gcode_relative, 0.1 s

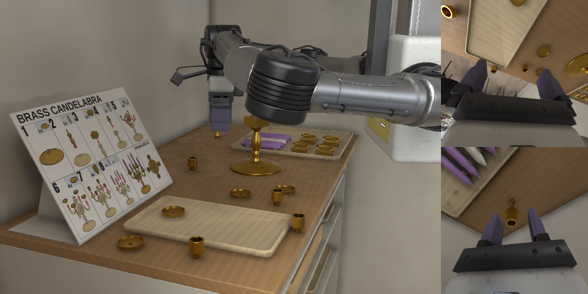R 510 -574 1039, 0 1 -100, 74 67 1, 48. L 466 130 1092, 0 0 -100, 0 -100 0, 94. Base. Camera 403 1200 1321, 6 -96 -26, -100 -6 1

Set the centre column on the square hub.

T1 G91 G1 X4.8 Y-13.1 Z-8.4
